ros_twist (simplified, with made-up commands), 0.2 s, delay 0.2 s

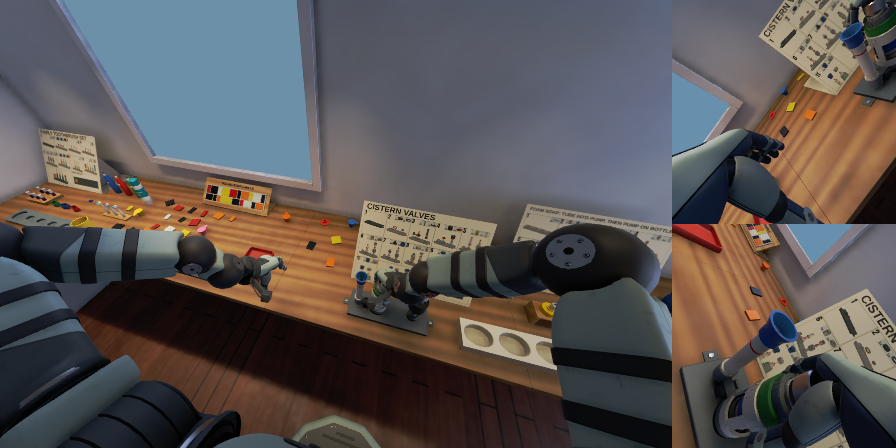R 510 -14 124, -1 0 -100, 91 41 -1, 65, tips 13 0 105, 18 77 106, 3 78 105, -11 78 103. L 416 287 192, 0 0 -100, -100 9 0, 81, tips 13 10 103, 18 -89 104, 3 -89 105, -11 -90 102. Base. Head 16 44. Camera 133 23 751, 69 20 -70, 28 -96 0

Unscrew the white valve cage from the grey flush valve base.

right_twist: {linear: {x: 0.002, y: 0.003, z: 0.001}, angular: {x: -0.02, y: 0.01, z: -2.08}}
right_gripper: {position: 0.065}
right_thumb: {thumb_x: 0.000, thumb_y: 0.000, thumb_z: 0.000}
right_index: {index_x: 0.000, index_y: 0.000, index_z: 0.000}
right_middle: {middle_x: 0.000, middle_y: 0.000, middle_z: 0.000}
right_ring: {ring_x: 0.000, ring_y: 0.000, ring_z: 0.000}
left_twist: {linear: {x: 0.000, y: 0.000, z: 0.000}, angular: {x: 0.00, y: 0.00, z: 0.00}}
left_gripper: {position: 0.081}
left_thumb: {thumb_x: 0.000, thumb_y: 0.000, thumb_z: 0.000}
left_index: {index_x: 0.000, index_y: 0.000, index_z: 0.000}
left_middle: {middle_x: 0.000, middle_y: 0.000, middle_z: 0.000}
left_ring: {ring_x: 0.000, ring_y: 0.000, ring_z: 0.000}
cmd_vel: {linear: {x: 0.000, y: 0.000}, angular: {z: 0.00}}
head: {pan: 0.00, tilt: 0.00}
